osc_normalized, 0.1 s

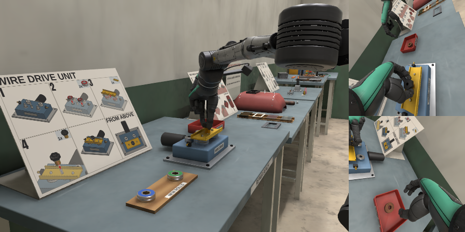R 680 -37 139, 0 0 -100, 67 74 0, 46, tips 15 16 125, 24 78 126, 6 77 126, -10 41 66, -21 39 59. L 524 213 103, 0 1 -100, -70 71 1, 25, tips 15 -26 124, 25 -65 126, 6 -66 125, -10 -42 57, -22 -41 51. Base. Camera 57 1016 319, 58 -79 -20, -80 -59 0

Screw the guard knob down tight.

[0.000, 0.000, 0.000, 0.000, 0.000, 0.000, 0.02, 0.000, 0.000, 0.000, 0.000, 0.000, 0.000, 0.000, 0.000, 0.000, 0.000, 0.000, 0.000, 0.000, 0.000, 0.000, 0.000, 0.002, -0.001, -0.001, 0.001, -0.288, 0.82, 0.003, -0.024, -0.012, 0.000, 0.011, -0.003, -0.003, 0.010, -0.004, 0.000, 0.000, 0.000, 0.000, 0.000, 0.000, 0.000, 0.000, 0.000]
